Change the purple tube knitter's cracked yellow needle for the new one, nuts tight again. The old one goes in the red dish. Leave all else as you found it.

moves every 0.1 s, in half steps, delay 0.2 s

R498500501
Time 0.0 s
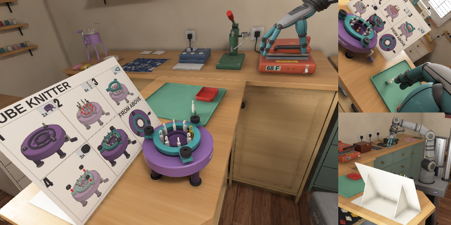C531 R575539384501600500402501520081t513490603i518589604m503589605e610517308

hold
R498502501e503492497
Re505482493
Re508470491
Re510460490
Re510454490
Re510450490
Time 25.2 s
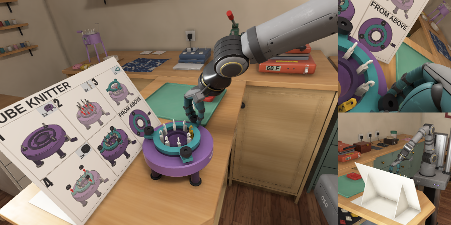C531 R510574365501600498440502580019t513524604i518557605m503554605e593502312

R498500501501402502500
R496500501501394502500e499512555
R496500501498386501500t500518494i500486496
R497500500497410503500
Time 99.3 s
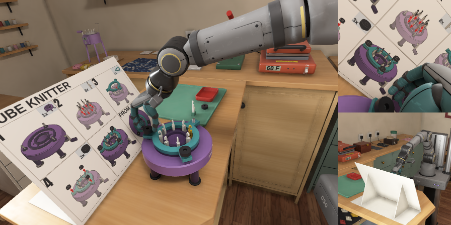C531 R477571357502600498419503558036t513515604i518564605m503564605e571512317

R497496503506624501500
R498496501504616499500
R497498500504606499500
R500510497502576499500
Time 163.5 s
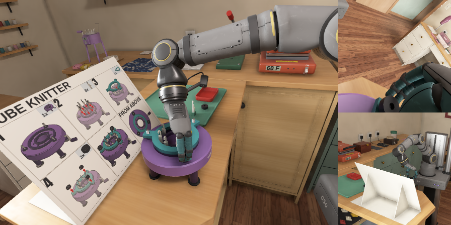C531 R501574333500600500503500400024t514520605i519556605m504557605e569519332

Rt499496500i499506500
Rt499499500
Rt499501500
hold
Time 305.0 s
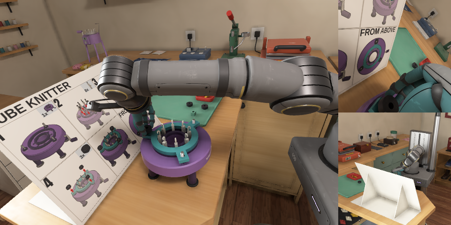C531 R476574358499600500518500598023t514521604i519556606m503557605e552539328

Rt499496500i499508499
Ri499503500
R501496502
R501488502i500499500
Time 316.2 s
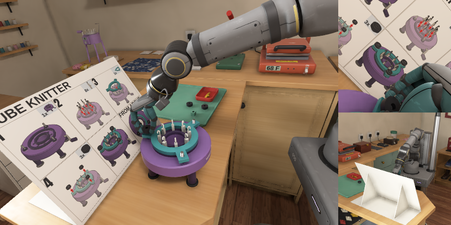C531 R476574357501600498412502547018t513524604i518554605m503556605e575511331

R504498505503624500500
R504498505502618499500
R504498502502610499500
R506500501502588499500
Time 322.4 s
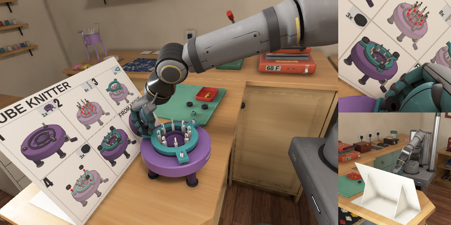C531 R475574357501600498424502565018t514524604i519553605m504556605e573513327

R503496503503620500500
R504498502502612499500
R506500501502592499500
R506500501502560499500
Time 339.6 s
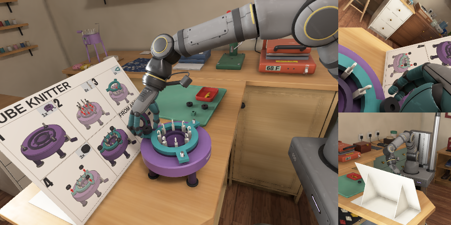C531 R477574357500600501424501435036t513515604i518563605m504563606e568516351

Rt499504500i500496500m500496500
Ri500495500m500496500
Rt500499500i500495500m500495500
Ri500496500m500501500
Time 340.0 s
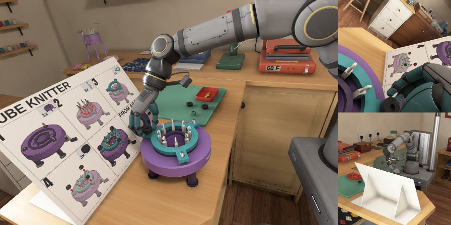C531 R477574357500600501424501435025t513520604i518559605m504557605e568516351

R498500501500508500500i500495500m500501500
R498500501500542500500i500495500
R498500501500580500500t500504499i500498499m500498499
R500500503500608500500t501510498i499495498m500496499
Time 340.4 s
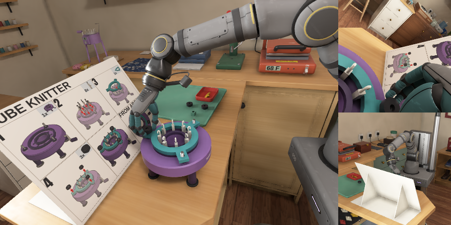C531 R477574357500600501423501436024t513519604i518554605m504556605e569516351

R500500503500620500500
R498498504501622502500i499494498m500496499
R498500504500624503500t501509498i499492497m500494498e508502400
R498498504500624503500t501510498i499491497
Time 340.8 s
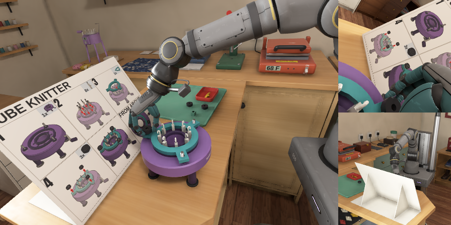C531 R477575356502600500402502482020t513522604i518553605m503556605e574510343

R499498506501624502500t501512497i499490497m500493498
R501496504504624502500t501514496i499488496
R501496504504626502500t501516495i499487495m501492497
R504496505504626502500t500516495
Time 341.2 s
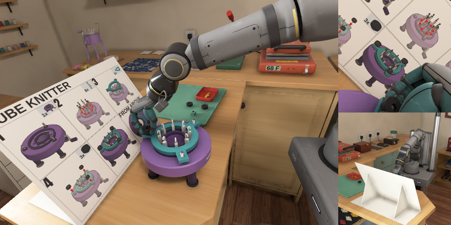C531 R476575357501600498412502548019t513523604i518553605m503556605e574512327

R504496505503626500500
R505498503502618499500i500488496
R504498502502610499500
R506500501502584499500
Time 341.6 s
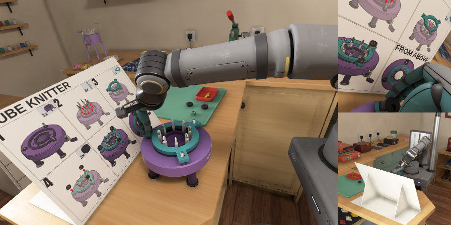C531 R475574358499600498464501593018t513523604i517552605m504555605e564525316

Rt501515495i499489496
Rt501510498i499493498m500493498
Rt501512497i498492498
Rt501514496i498490496m500492497
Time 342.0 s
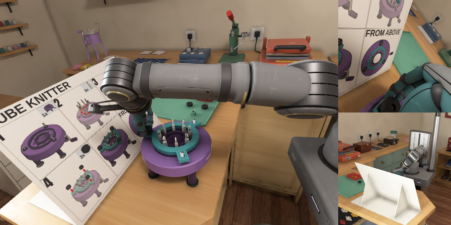C531 R475575359499600500515500599018t512523604i519552605m504556605e552540325

Rt501516495i498488496
Rt500511497i499492497m500494498
Rt500502500i500498500m500499500
Rt500499500i501501500m500501500
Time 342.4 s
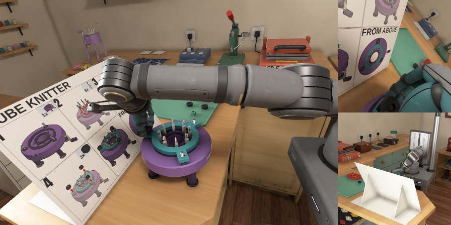C531 R475575359499600500518500598018t514523604i518553605m504556605e551541326

Rt499498500i500501500m500502500
Rt499498500i500502500m500502500
Rt499497500i500502500m500502500
Rt500494500i500508500m500506500
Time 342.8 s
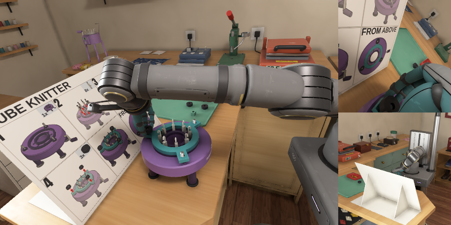C531 R476575358499600500518500598022t514522604i519555606m504558606e551541326

Rt500495500i499509499
hold
Rt499498500i499502499
R500496503i499499500
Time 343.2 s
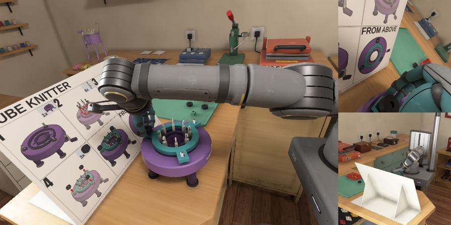C531 R476574358500600500517500599033t513517604i519562606m504563606e552540325

R501486504
R501480504500492500500
R500480503500466500500
R500488503500436500500
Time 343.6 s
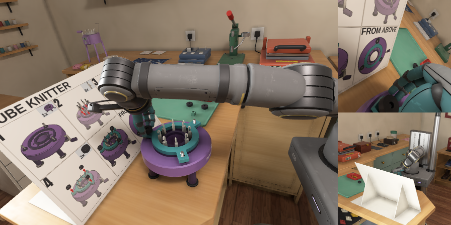C531 R476574358500600500517500599036t513515604i517564605m504564606e551540326

R501494502500410500500e578416434
R503500500500388500500
R504502499500372500500
R504502499500360500500
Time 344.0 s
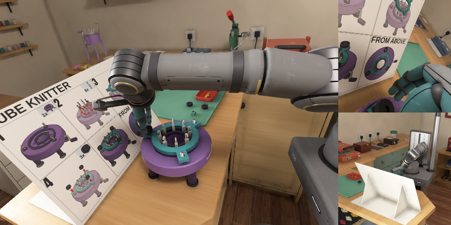C531 R475571358500600499489501599036t513515604i517563605m504564606e558532319

R504504499500356500500
R503502497501354502500
R503498497500354503500
R502490499501354504500
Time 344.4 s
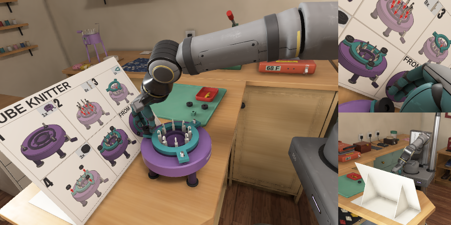C531 R476572358502600498425503566036t513515604i517563605m504564606e572515322

R501488502499354506500
R500488503498354507500
R498494504497366505500
R498506504495406504500
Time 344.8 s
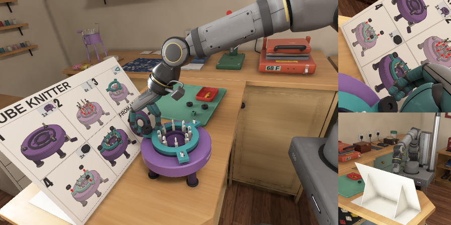C531 R477573357504600501400504491036t513515604i517563605m504564606e575509340

R500514503
R500514503
hold
hold
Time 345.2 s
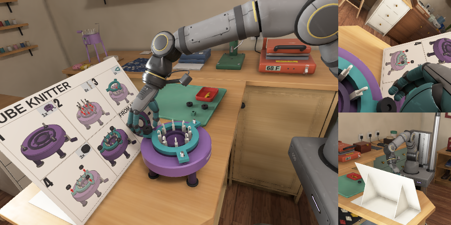C531 R477573357501600502422502437036t513515604i517563605m504564606e569515351

R500500500
hold
Rt500501500m500498499
Rt500505500i500496500m500494499
hold
Ri500496500m500495500
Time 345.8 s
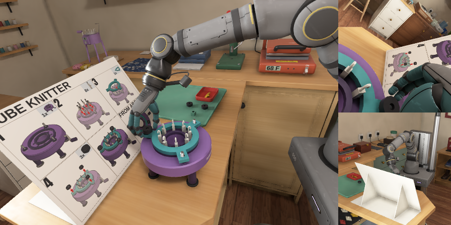C531 R477575357501600501424501435036t513515604i517563605m504564606e568516351

Rt500504500i500496500m500496500
Ri500496500m500496500
Rt500501500i500496500m500496500
Rt500498500i500496500m500498500
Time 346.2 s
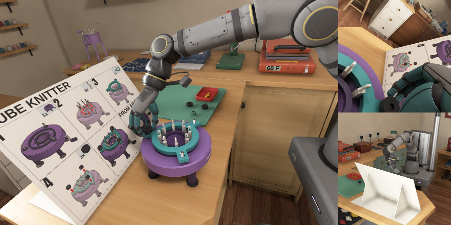C531 R477575357501600501424501435026t513520604i517559605m504557605e568516351

Ri500496500m500501500
R500500503500512500500t500502500i500499500m500499500
R500500503500530500500t502522494i500488496m500493498
R500500503500546500500t503533487i500481492m500489495
R500498503500556500500m500489495
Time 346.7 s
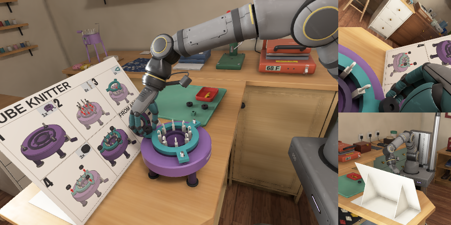C531 R477575357501600501423501436024t513519604i517555605m504556605e568516351

R498498501501558502500t504532485i498480491m500488494
R498498501500560503500
R500498503500546503500
Rt505534484i502478491m501487495
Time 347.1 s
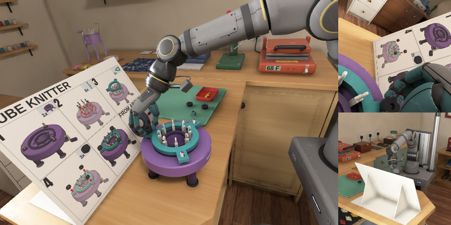C531 R477575357501600500408501460018t512523604i518553605m503555605e572512347

R499498506500512500500t505536481i503475489
Rt505540477i501473486m502484493
Rt504540475i498473485
Rt505541475m501483492
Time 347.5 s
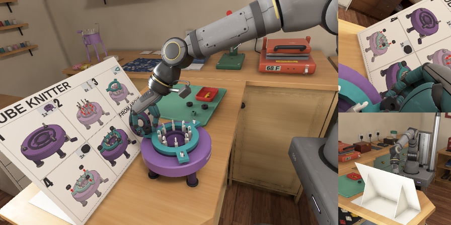C531 R477575357500600500402500479017t514524604i519553605m503555605e575510344

R500498503500506500500i498473485
R500498503500520500500e503498479
R500498503500536500500
R500498503500546500500
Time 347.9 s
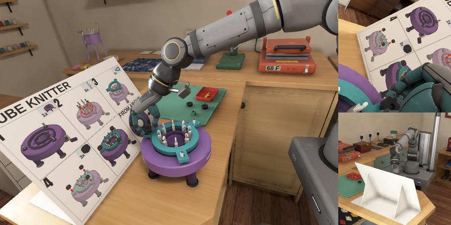C531 R477575357500600500402501480017t514524604i518553605m503554605e575510344

R498498504500546500500
R498498504500534500500
hold
hold
